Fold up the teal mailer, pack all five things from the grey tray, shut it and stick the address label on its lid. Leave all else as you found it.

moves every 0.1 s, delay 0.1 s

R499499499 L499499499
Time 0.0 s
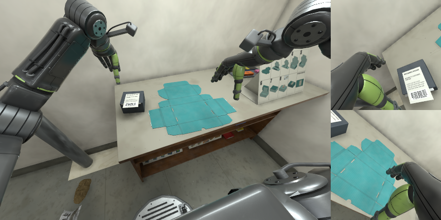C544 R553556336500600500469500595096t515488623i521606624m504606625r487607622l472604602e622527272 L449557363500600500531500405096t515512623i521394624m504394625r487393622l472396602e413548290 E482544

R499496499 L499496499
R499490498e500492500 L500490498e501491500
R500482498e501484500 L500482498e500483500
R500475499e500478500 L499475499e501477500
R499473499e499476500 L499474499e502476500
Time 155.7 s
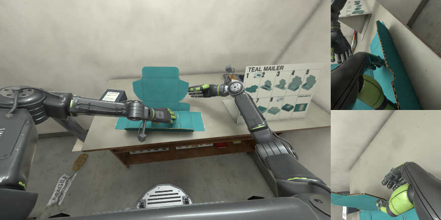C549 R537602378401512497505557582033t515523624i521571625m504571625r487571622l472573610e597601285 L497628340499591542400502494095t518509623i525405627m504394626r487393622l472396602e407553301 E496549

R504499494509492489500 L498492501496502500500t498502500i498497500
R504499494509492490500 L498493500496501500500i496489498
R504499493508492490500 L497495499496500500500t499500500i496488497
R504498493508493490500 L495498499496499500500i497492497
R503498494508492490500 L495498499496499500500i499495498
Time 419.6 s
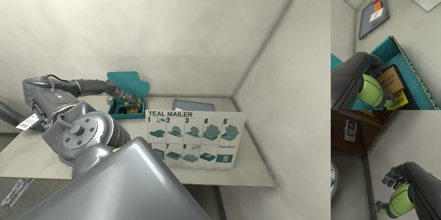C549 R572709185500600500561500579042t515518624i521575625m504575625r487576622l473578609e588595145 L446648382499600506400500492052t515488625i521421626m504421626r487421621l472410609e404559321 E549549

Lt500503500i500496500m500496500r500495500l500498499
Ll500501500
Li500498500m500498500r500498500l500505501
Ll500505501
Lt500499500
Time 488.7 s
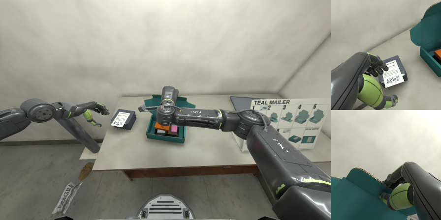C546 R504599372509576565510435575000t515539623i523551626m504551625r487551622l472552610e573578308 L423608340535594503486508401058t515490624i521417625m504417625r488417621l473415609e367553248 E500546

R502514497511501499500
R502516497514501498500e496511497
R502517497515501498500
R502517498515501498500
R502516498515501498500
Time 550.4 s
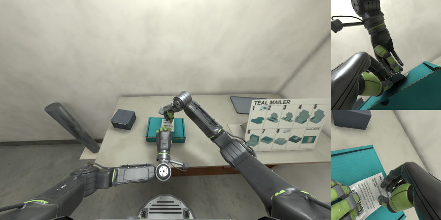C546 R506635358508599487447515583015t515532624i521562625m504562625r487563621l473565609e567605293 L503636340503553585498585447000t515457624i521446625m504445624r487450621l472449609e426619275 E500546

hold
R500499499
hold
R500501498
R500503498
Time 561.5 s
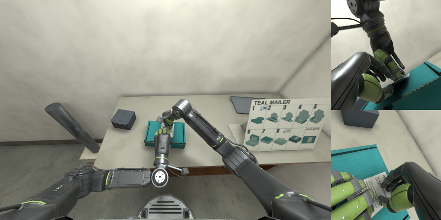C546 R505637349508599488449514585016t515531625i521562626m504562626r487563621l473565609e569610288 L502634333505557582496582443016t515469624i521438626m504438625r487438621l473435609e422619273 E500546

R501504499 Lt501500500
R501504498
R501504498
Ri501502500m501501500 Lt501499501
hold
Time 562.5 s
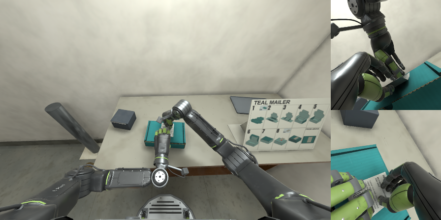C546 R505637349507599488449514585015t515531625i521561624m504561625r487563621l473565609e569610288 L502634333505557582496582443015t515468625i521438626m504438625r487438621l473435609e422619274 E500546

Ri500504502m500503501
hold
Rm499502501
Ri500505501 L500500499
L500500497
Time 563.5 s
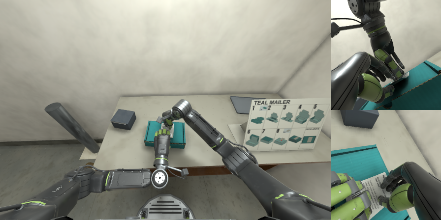C546 R505637349507599488449514585015t515531625i521561625m504562625r487563621l473565609e569610288 L502634333505557582496582443015t515468624i521438626m504438625r487438621l473435609e422619273 E500546

R501504498 L500499500
Ri500507501
hold
R501503498m500501501
Lt499501499
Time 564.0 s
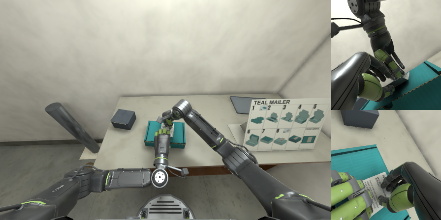C546 R505637349507599488449514585016t515531625i521562625m504563625r487563621l473565609e569610288 L502634333505557582496582443015t515468625i521438626m504438625r487438621l473435609e422619273 E500546

L500497500497500500500
L500496500493500500500
Rm500500501 L500497500490500500500
L500497499488500501500t499499500
Ri501506502 L500498499488501501500t499498500
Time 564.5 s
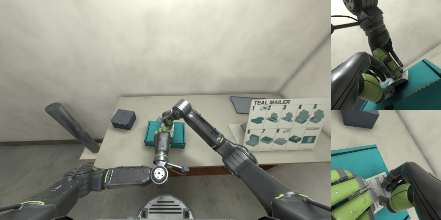C546 R505637349507599488449514585016t515531625i521563625m504562626r487563621l473565609e569610288 L502634333505566575496575434017t515470624i521438626m504438625r487438621l473435609e422618274 E500546

R501504498 L500497499489500501500
Ri501505502 L500498499489500501500
Rm500501500 L501498499490500500500
L500498498492500500500
L500498497494500501500
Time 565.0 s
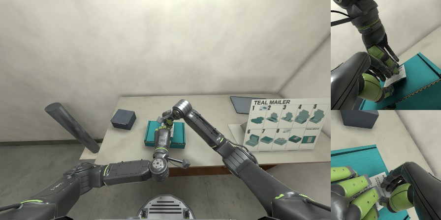C546 R505637349507599489449513585016t515531625i521562626m504562626r487563621l473565609e569610288 L502634333504580560494560420015t514468624i521438626m504438625r487438621l473435609e422618276 E500546

Ri500506501 L499498497496500501500t501500500
Rm500499500 L499499497498500500500
L499499496
Ri500505501 L499500494
L499500493
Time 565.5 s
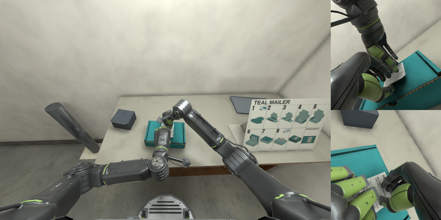C546 R505637349507599489449513585016t515531625i521562626m504562626r487563621l473565609e570610288 L502634331504583556494556417015t515468624i521438626m504438625r487438621l473435609e422617276 E500546

Rm500500499 L500500494
L500499494e500499501
L500499494
L500499495
L500500494
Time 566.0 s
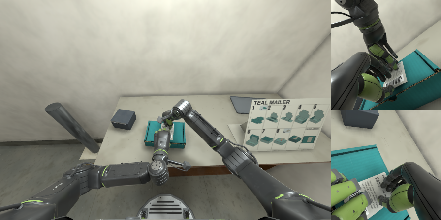C546 R505637349507599488449513585016t515531625i521562625m504562625r487563621l473565609e569610288 L502634328504583556494556417015t515468624i521438626m504438625r487438621l473435609e422618275 E500546

L500499493
L499499493
Ri501504501
hold
hold
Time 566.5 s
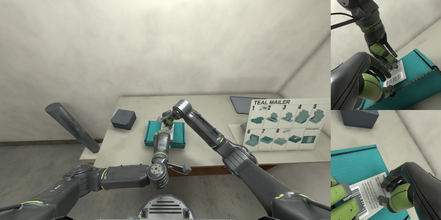C546 R505637349507599489449513585016t515531625i521562625m504562625r487563621l473565609e569610288 L501634326504583556494556417015t515468624i521438626m504438625r487438621l473435609e422618274 E500546

hold
L494495495501501500500t500505500i500496500m500495500r500495500l500496500
R501503498 L488490490502503500500t500517500i500484500m500484500r500485500l500487500
R501500498i500504501 L482486485503504499500t500528500i500473500m500475500r501479501l500477500
R501496498 L478484485504505499500t500534500i500466500m500470501r501471501l499473497
R500493497 L473485488505507499500t500528499i500472498m500475501r501476501l500480494
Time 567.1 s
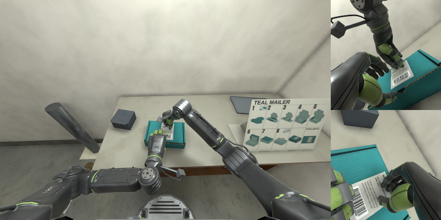C546 R505637349507599488449514585016t515531625i521564626m504562625r487563621l473565609e569610288 L496630321507581558491559420057t515489625i521416626m504418625r488420622l472415610e415617272 E500546

R500491496500499499500i500499500 L470489493506508499500t500517497m500481499r500482499l501488495
R500491492i500497499 L468491497506508498500t500507498r500489499
R502493488i500497499 L468492500507508498500r499493499l499493497
R502498487 L467492501507508498500l499495497
R502501487i500499500 L467492501507509498500
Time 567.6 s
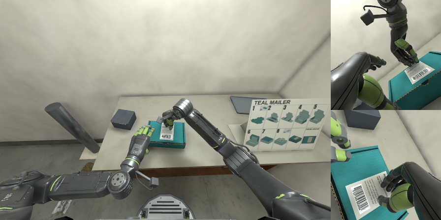C546 R506633345508599488449515585016t515531625i521563625m504562625r487563621l473565609e571610288 L480624320518573566481568429096t515512623i521397625m504394625r488394622l473398604e392604264 E500546

R501503488 L468491501507509498500
R501505490 L470492500506508498500
R501506494 L477494499505506498500l500501501
R502505498 L485496499503504499500
R502503499 L493498499502502500500l500499500
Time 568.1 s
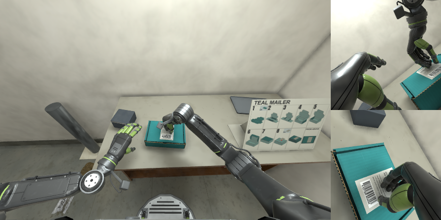C546 R506636341509599488449515585016t515531625i521562625m504562625r487563621l473565609e572612285 L465620320530565570474576440096t515513623i521397625m504394625r487393622l472396602e375584253 E500546

L498499499501501500500
hold
L501499499
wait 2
L502498499
hold
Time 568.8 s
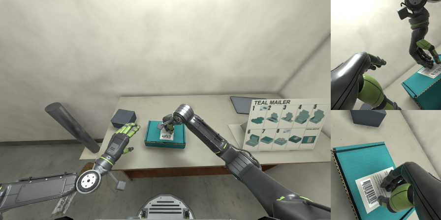C546 R506637341509599488449515585016t515531625i521562625m504562625r487563621l473565609e573613285 L463620320531564570474576441096t515513623i521397625m504394625r487393622l472396603e373581251 E500546

R502499500 L502499500
hold
R501499499 L501499499
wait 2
R501499499
R501501499
R501503499
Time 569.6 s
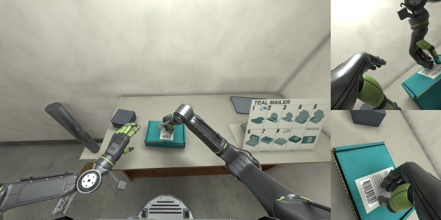C546 R506637341509599488449515585016t515531625i521562625m504562625r487563621l473565609e573613285 L464620320531564570474577441096t515513623i521396625m504394625r487393622l472396603e373581252 E500546

R501505499
R501506499
R502506498
hold
Ri500503501m500501501
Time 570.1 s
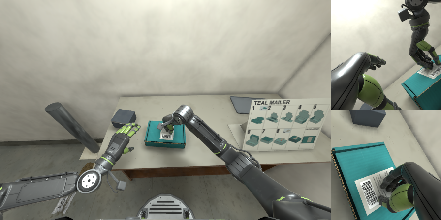C546 R506638342508599489449514585014t515531625i521560625m504562625r487563621l473565609e573613284 L464620320531564570474577441096t515513623i521396625m504394625r487393622l472396603e373581252 E500546

Ri500504501
R503506498
hold
Ri500505502
hold
Ri500506502m500502502
hold
Ri500507502
Ri500508502
Rm500503502
hold
Ri500509502
hold
hold
R502507498i500510502
hold
Rm500503502
hold
Ri500510503
Ri500511503m500504502
hold
Rm500504501
hold
Ri501512502
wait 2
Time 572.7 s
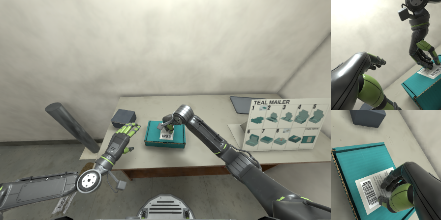C546 R506637342507599489449513585016t515531625i521561625m504563625r487563621l473565609e573613285 L464620321531564570474577441096t515513623i521396625m504394625r487393622l472396603e373581252 E500546

hold
Ri501512502m499502501
Ri501513502
hold
hold
hold
hold
hold
Rm500502502
Ri501513503
hold
Ri501513503
hold
hold
Rm500502501
hold
hold
hold
Rm501501501
hold
Ri501513502
Rm500502500
hold
hold
hold
Rm499501501
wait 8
Rm500501501
hold
hold
Rm500501500
hold
Ri500513503
hold
hold
Rm500499500
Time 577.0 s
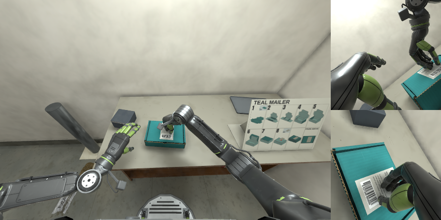C546 R506637342507599489448513585016t515531625i521562626m504562625r487563621l473565609e573613285 L464620321531564570474577441096t515513623i521396625m504394625r487393622l472396603e373581252 E500546

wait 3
R503502498498501499500i501514502
R503497498
R501494497499501499500
R500493495i501506501
R499492489i500494499
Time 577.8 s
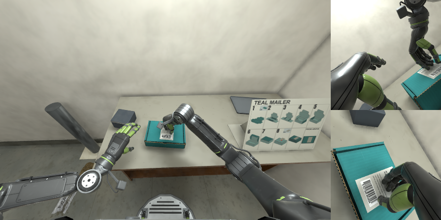C546 R506636340508599487450515585022t515531625i522575628m504562625r487563621l473565609e572613285 L464620320531564570474576441096t515513623i521396625m504394625r487393622l472396603e373581252 E500546

R499493484i499489498
R499497483i499489498
R499501485
R499504486
R499505488
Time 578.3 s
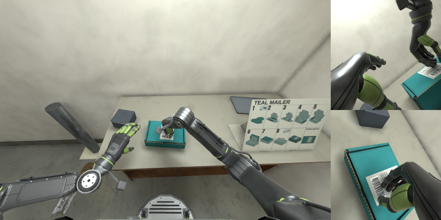C546 R505635333508599487450515585016t515531625i521563626m504562625r487563621l473565609e573614283 L464620320531564570474577441096t515513623i521396625m504394625r487393622l472396603e373581252 E500546

R500505493
R501505497
R501503499
hold
hold
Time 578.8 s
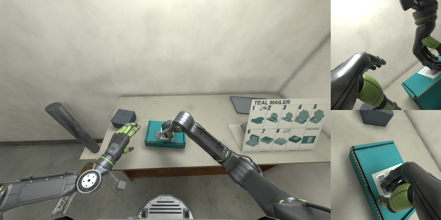C546 R505637331508599487450515585016t515531625i521562626m504562625r487563621l473565609e574616280 L464620320531564570474577441096t515513623i521396625m504394625r487393622l472396603e373581252 E500546

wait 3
R501501499
R501504499
R501506499
R501506499
R502506498
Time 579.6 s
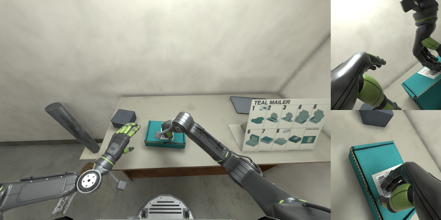C546 R505638331508599488450514585014t515531625i521560625m504561625r487563621l473565609e574616280 L464620320531564570474577441096t515513623i521396625m504394625r487393622l472396603e373581252 E500546

hold
Ri500503501m500502501
Ri500504501
R502506497
Ri501505502m500503501
hold
Ri501506502
R502506497m500503502
Ri500507502
Rm500503502
hold
Ri500508502m500504502
hold
hold
Ri501509502
hold
hold
Ri501509502
hold
Ri500510503
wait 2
Ri501511502
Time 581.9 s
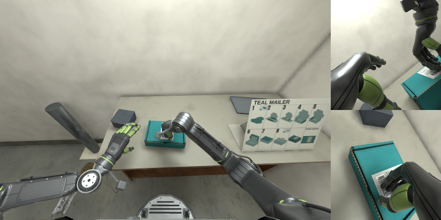C546 R504638331507599488450514585015t515531625i521561626m504562626r487563621l473565609e573616280 L464620321531564570474577441096t515513623i521396625m504394625r487393622l472396603e373581252 E500546

hold
hold
Ri501511502
Ri501512502
Rm499503501
hold
Ri501512502
hold
hold
Ri501512502
hold
hold
Rm500502502
hold
hold
Ri500511503
Rm501502502
hold
hold
Rm500503501
hold
hold
Rm500503500
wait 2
Ri501511502
Rm499500501
